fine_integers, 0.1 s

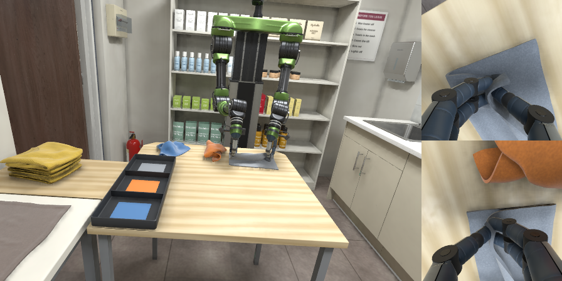R 625 -158 54, 0 0 -100, -99 11 0, 0, tips 0 -6 146, 12 4 146, -12 5 148. L 602 35 45, -1 1 -100, 85 -53 -1, 0, tips 0 7 145, 12 -7 146, -12 -6 147. Base. Camera 1784 -359 534, -94 7 -34, 4 100 8
62547,-15809,5426,20992,-23353,-78,0,0,-557,14583,1151,416,14645,-1152,521,14758,60230,3486,4473,-27426,-15161,52,0,0,747,14534,1151,-724,14615,-1152,-609,14668,0,0,0

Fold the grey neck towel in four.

63609,-16137,3434,20988,-23390,-3,0,0,2091,12876,1151,-1456,13573,-1151,-1809,13496,61255,3378,3188,-27447,-15174,24,0,0,-1833,12979,1151,1273,13620,-1151,1459,13585,6,4,0
